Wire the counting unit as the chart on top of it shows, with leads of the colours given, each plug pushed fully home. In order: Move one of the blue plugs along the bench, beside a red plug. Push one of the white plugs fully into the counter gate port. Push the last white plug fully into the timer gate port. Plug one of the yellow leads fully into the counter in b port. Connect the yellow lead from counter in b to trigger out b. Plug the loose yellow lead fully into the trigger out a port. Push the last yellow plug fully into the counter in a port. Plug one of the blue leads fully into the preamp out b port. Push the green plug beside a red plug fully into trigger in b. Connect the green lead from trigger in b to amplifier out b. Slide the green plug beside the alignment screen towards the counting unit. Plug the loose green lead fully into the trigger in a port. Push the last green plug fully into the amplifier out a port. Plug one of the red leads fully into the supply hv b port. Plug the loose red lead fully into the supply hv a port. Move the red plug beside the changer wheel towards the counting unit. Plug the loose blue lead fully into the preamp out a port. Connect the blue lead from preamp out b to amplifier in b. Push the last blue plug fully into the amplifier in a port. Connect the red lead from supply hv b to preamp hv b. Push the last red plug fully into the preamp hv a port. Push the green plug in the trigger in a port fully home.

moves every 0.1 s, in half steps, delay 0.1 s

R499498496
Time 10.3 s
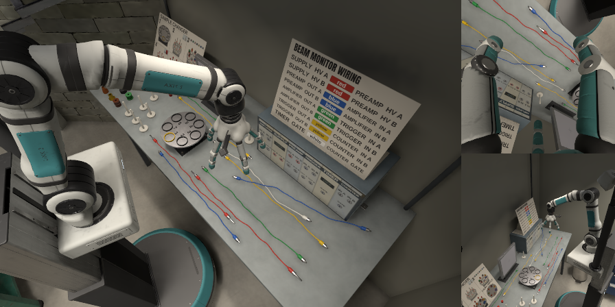C556 R489674375500600500461500592158t500410647i585472647m553573647r447573647l415472647e404566341

R499494498
R498484499e500486500
R497478497e500476500
R497482497e500480500
hold
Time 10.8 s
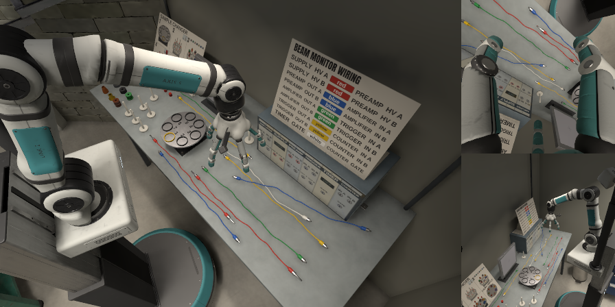C556 R489670375500600500461500592158t500410647i585472647m553573647r447573647l415472647e404564341

hold
hold
hold
B500497503
B502488515
B504476532
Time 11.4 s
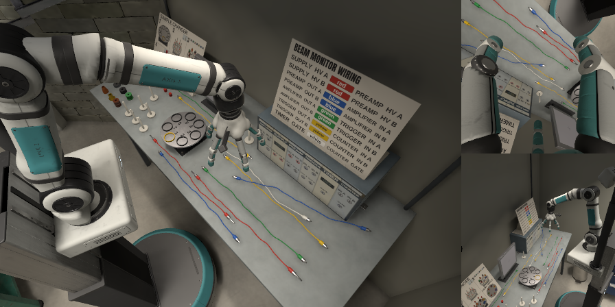C556 R489670375500600500460500592158t500410647i585472647m553573647r447573647l415472647e404563341

R504498491 B506464548
B508456558
B509452563
B508453563
B507458557
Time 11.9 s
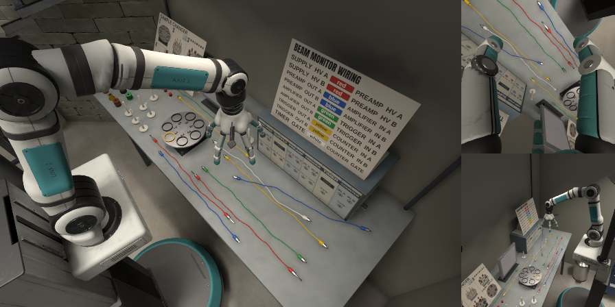C556 R491670379500600500443500582158t500410647i585472647m553573647r447573647l415472647e413563331

B506467545
B504479528
B501491511
hold
hold
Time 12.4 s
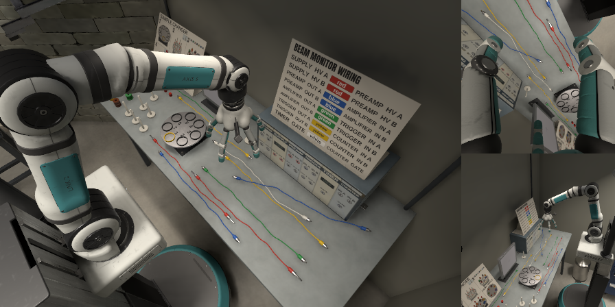C556 R491670383500600500433500575158t500410647i585472647m553573647r447573647l415472647e421563324

hold
hold
hold
hold
hold
